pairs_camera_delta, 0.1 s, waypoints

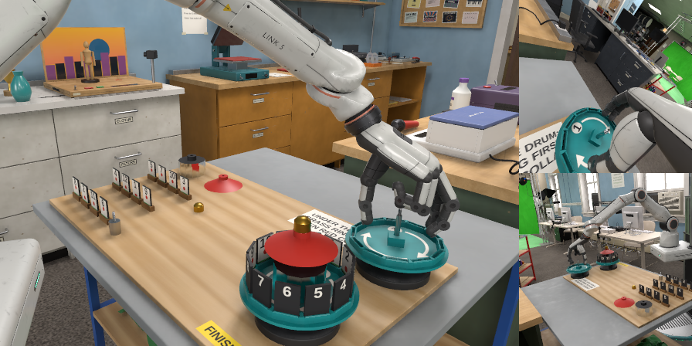R 262 86 788, 0 94 34, 96 10 -27, 94, tips 21 9 177, 34 124 178, 9 124 178, -14 57 94, -30 56 84. Base. Camera 465, 2 -94 -34

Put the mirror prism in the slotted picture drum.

position x=+0 y=-26 z=-9 rotation rx=-0.5 ry=+0.0 rz=+0.9 grip=-1 thumb thumb_x=+0 thumb_y=+0 thumb_z=+0 index index_x=+0 index_y=+0 index_z=+0 middle middle_x=+0 middle_y=+0 middle_z=+0 ring ring_x=-1 ring_y=+0 ring_z=+0 little little_x=+0 little_y=+0 little_z=-2 | base forward=-1 left=+0 turn_left=+0.0
